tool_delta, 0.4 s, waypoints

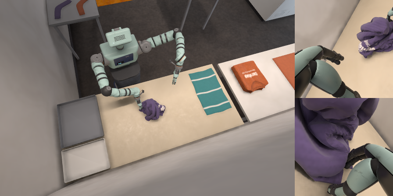R -40 1411 427, 0 100 0, 30 0 -96, 47, tips 13 10 105, 18 69 105, 4 69 105. L 273 1147 609, -1 100 0, 13 0 99, 81, tips 13 10 103, 18 -89 104, 3 -89 105. Base. Camera 1430, 2 94 34, 100 -3 0

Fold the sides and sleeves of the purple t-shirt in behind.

R501500504500500500499t500499500i500499500m500500500 L500500500
